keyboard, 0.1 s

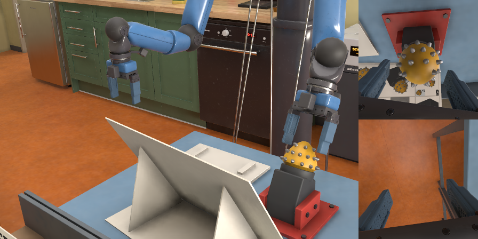R -210 520 1400, 0 100 0, 76 0 -65, 94. L 268 503 964, -33 87 -38, 58 -13 -80, 94. Camera 1449, -2 40 92, 100 6 0

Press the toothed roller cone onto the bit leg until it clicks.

L> d1 r1
